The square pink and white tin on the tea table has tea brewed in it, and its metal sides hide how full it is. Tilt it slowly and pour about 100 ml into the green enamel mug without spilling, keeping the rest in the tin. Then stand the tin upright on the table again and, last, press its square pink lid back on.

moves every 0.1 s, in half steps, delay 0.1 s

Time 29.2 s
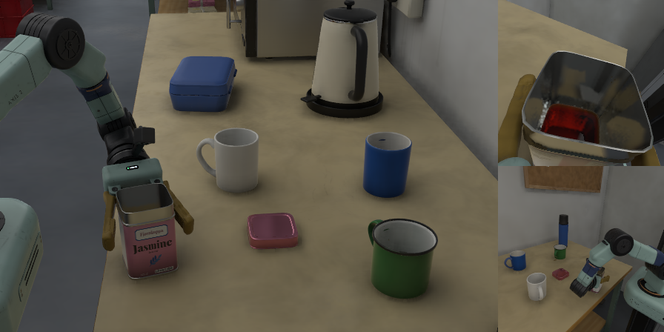C528 R463630445531529409405500467100e428564472

hold
hold
R493494515
R486488536
R478484561502502498500
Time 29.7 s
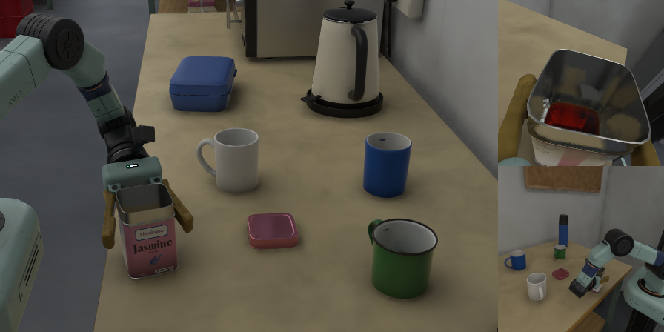C528 R462629447531529409405500468100e428565473

R474482575507508497500
R481484568513516492500
R492488549520522487500
R505492533523524484500
R512496524525526484500
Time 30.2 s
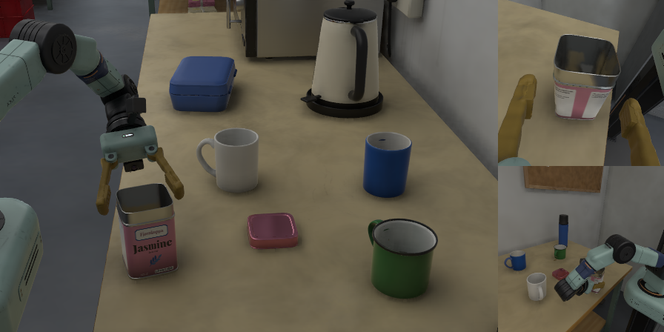C528 R458625463523537410403510480100e424567476

R517500517525526484500
R522502514525526484500
R527502510523526484500
R527504507523524485500
R528506503523524484500
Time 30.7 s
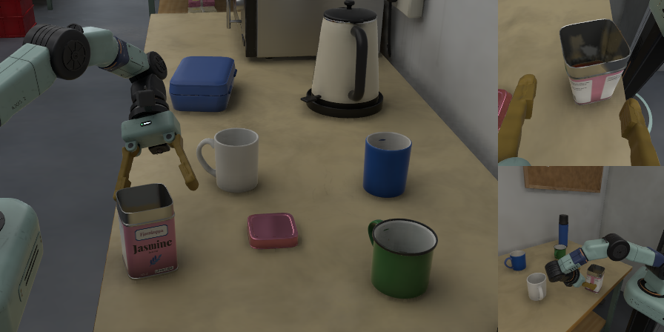C528 R464624467508554416404526508100e429569474

R530506501525524484500
R530506501525524484500
R530504503525524484500
R530504503523524484500
R530502503523526484500
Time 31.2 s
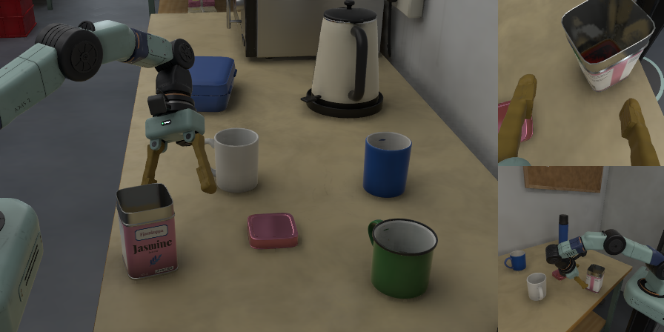C528 R473625467499571430413534535100e435567469

R528502503525526484500
R528502505525524484500
R528504503523524484500
R530504503523524484500
R530504503525524484500
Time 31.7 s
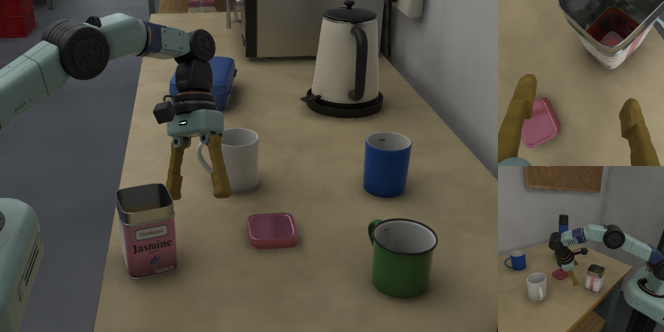C528 R480625467496585447430535562100e439565464

R530502503525524484500
R530502503525526484500
R530502503525526484500
R530504503525524484500
R532504503523524484500
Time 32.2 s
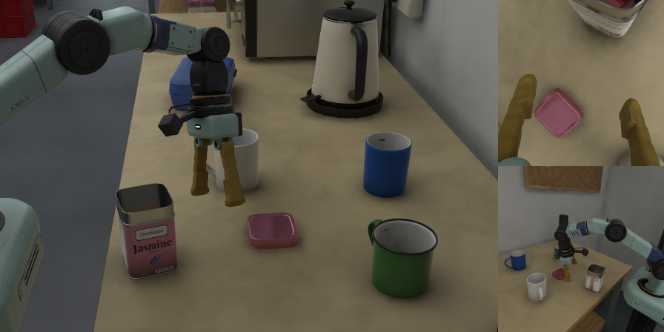C528 R488626467499595468451527583100e441561457

R530502503523524485500
R530500503525524484500
R530500503525526484500
R530500501525526484500
R534502502523524484500
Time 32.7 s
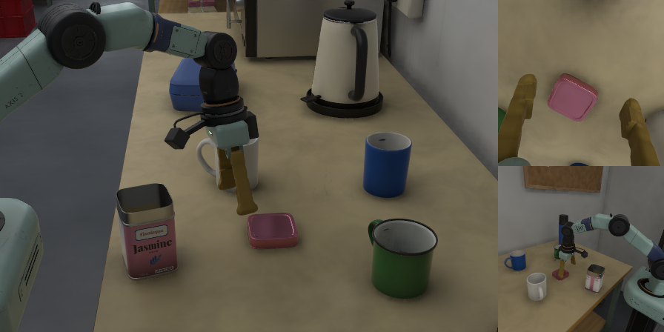C528 R496626467508599489476513596100e441557452

R538502502521522485500
R540502503518518489500
R540504501511512492500
R526502500507506495500
hold
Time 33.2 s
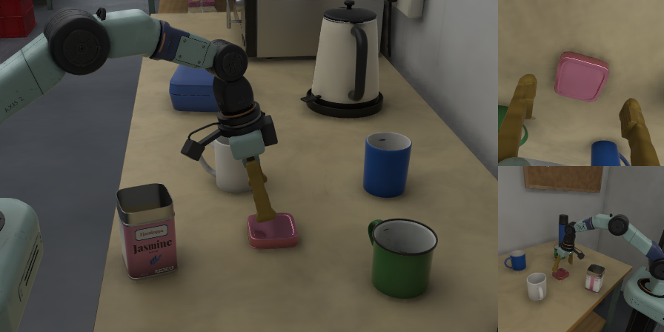C528 R506627466517599502492500600100e444557448

R500498500500500498500
hold
R500500500
R506512501
R514532502
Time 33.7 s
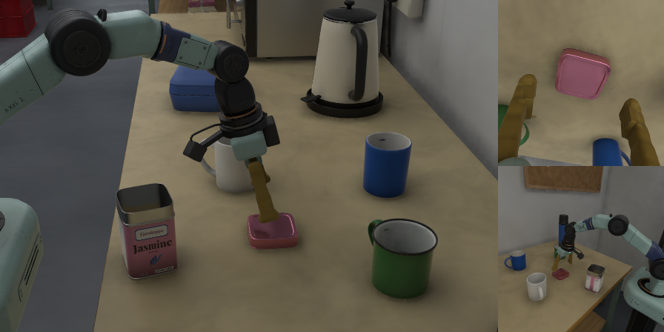C528 R506627466518598502492499600100e444558448

R518546501
R518554503
R514550502
R508536501
R504520501
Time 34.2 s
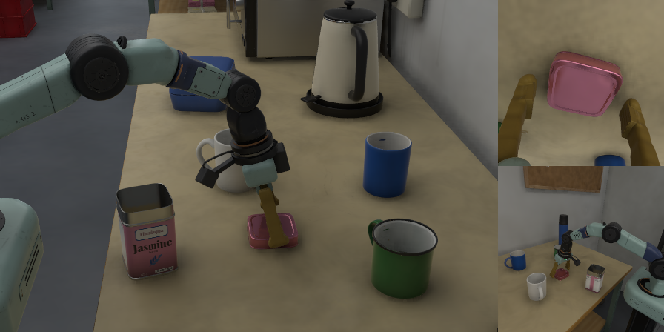C528 R510639467518598502492499600100e448566449

hold
R500502500
hold
R500500500500500500468
hold
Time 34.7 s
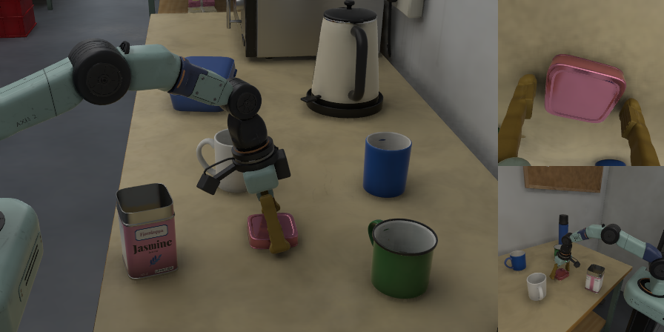C528 R510641467518598502492499600100e449568449

hold
hold
hold
hold
hold
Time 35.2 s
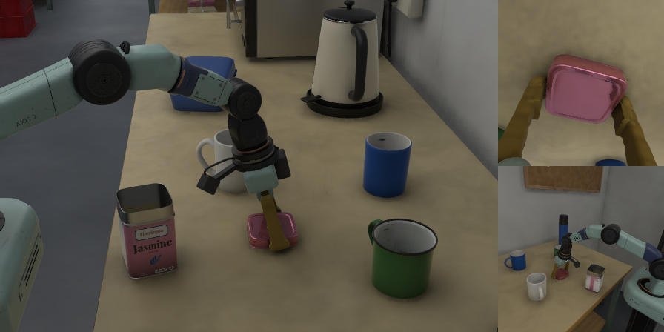C528 R510641467518598502492499600081e449568449

hold
hold
hold
R500484500
R498464500
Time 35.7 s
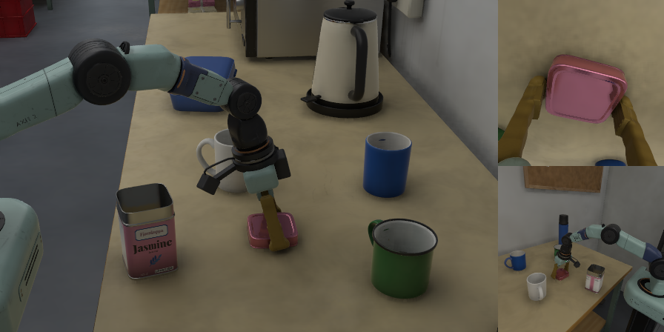C528 R510640467518598502492499600081e449568449

R492438497500496500500
R483420495500494500500
R467414489500490502500
R452418482500488502500
R435428477498486502500
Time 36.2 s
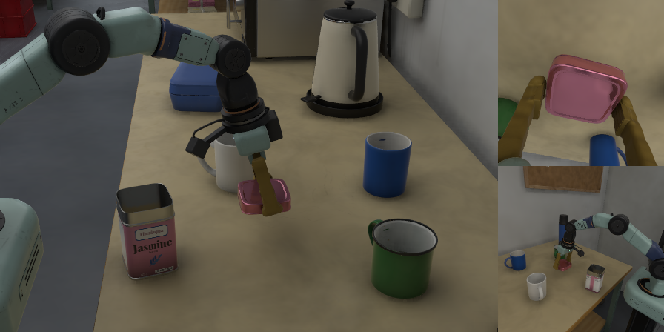C528 R506622466518598504487499599081e444557447

R421440473498486502500
R414452468500486502500
R413464463499486504500
R411474461497486504500
R409482463497486504500
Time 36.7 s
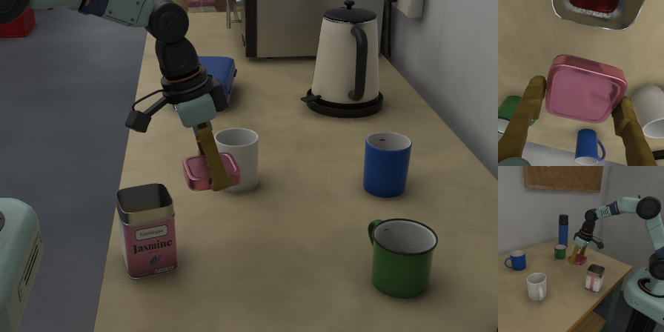C528 R485608458518598506474499597081e425539439

R409496465499488504500
R416506468499490504500
R437510475
R458510485
R479508492
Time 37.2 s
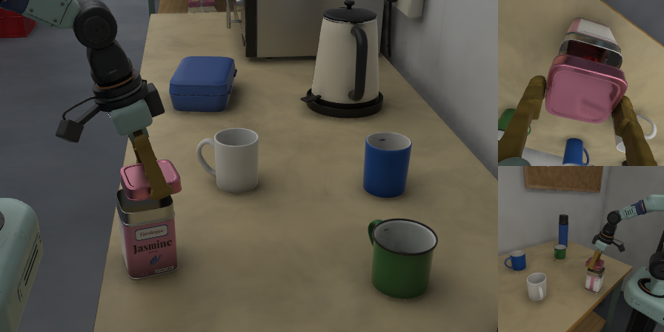C528 R465608451517598507466499594081e405533432

hold
hold
hold
R500502500
R502506500500500498500
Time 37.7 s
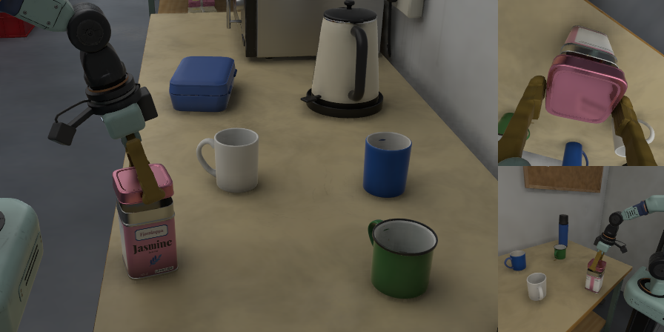C528 R464609450516598507466499594081e403533431

R502510500
R502512500
R502512500
R500510500
R500510500
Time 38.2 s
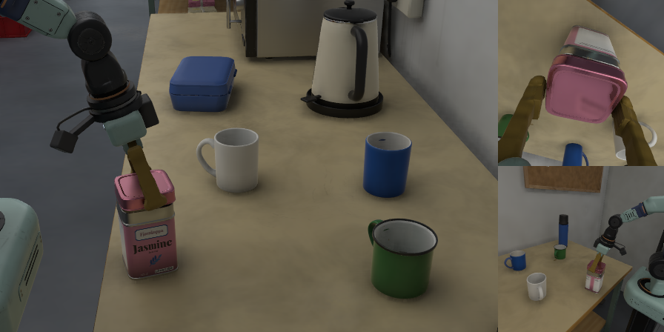C528 R464611450517598507466499594081e404533432

R500510500
R500512500
R500514500
R500516500
R500512498
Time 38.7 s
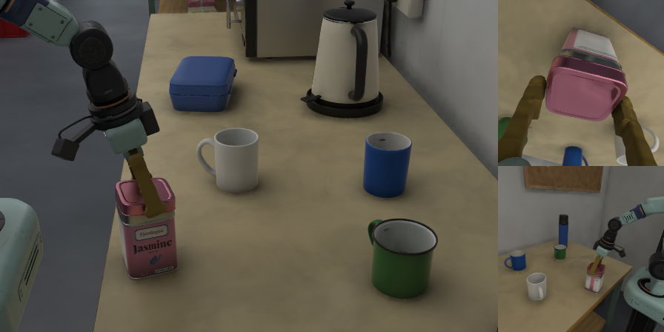C528 R464614450517598507466499594081e406533432

R500510498
R500512500
R500514500
R500516500
R500518500
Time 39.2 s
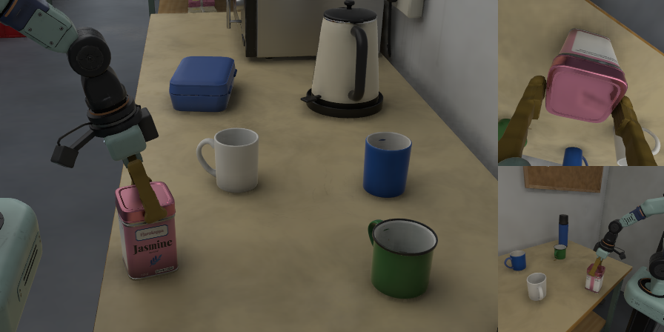C528 R464616450518598507467499594081e407533432

R500520498
hold
hold
hold
R500510500
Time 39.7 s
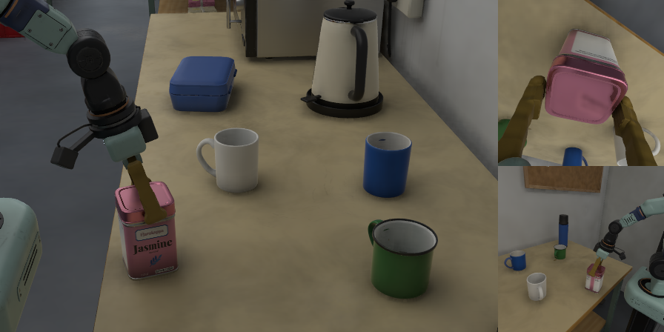C528 R464616450518598508467499594081e407533432

R500502500498500502519
R500500500
hold
hold
R502500500500500500500
